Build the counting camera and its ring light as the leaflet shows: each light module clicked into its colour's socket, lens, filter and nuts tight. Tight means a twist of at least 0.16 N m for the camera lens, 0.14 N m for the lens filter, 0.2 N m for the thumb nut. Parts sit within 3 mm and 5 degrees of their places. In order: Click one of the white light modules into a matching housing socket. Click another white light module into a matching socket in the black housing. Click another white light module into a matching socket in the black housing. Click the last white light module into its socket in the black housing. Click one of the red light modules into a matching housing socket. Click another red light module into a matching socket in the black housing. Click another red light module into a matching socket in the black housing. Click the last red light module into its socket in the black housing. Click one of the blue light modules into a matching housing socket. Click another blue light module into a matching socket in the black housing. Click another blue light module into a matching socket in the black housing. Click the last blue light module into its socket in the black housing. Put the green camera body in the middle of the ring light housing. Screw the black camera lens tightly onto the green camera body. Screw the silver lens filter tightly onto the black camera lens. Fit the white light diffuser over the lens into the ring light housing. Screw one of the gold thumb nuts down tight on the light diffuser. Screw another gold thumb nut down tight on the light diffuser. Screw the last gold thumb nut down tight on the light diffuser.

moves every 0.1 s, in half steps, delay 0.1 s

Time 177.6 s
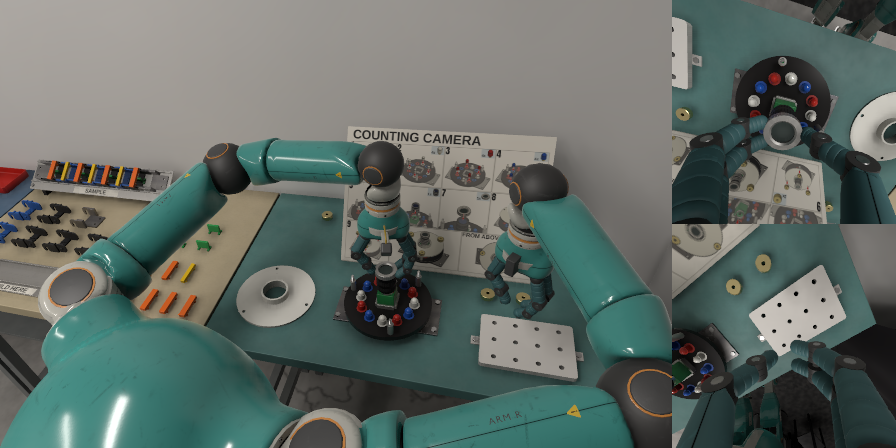C541 R559663383500600500572500430013t500485646i512515646m488515647e564615308 L508666409500600500400500505034t500526645i512474646m488475646e439620435

L500502500500452500500t500502500i500498500m500498500
L499502498500420500500t500503500i500497500m500497500
L499500498500398500500t500504500i500496500m500496500
L500498500500388500500t500504500i500496500m500496500
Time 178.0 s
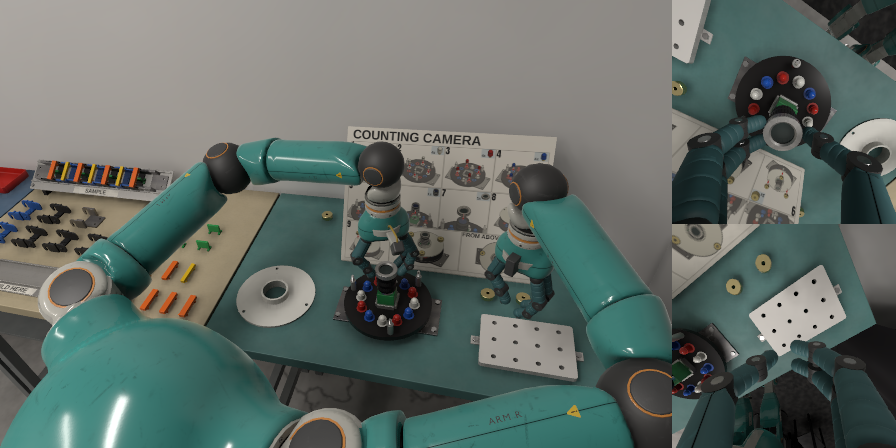C541 R559663383500600500572500430013t500485646i512515646m488515647e564615308 L508666409500600500408500462040t500529645i512472647m488472647e439619434

L502500499499384498500m500497500
L502500499499384498500t500502500
L500500500500384500500m500499500
Re500502500 L501498502500384500500e498482497
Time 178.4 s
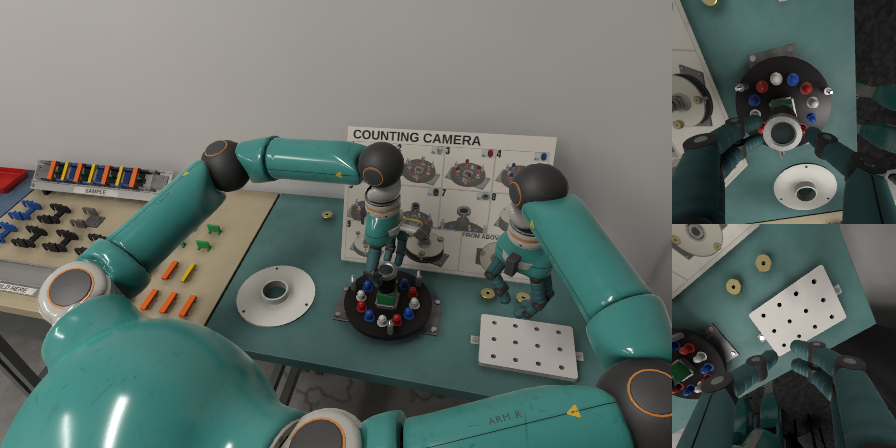C541 R559663383500600500572500430013t500485646i512515646m488515647e564615308 L508666409500600500468500405046t500532645i512468647m488469647e439618434

L502500499500384500500
L502500499500384500500
L502500499500384500500
L501500502500384500500
